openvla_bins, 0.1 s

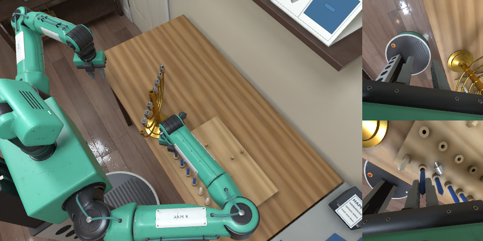R -24 121 1110, 3 48 88, 97 18 -14, 11. L -346 -187 1097, 3 48 88, 100 -5 -1, 34. Base. Camera 1146, -3 -48 -88

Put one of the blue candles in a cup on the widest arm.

127 116 115 128 128 128 1 128 128 128 128 128 128 78 128 128 128
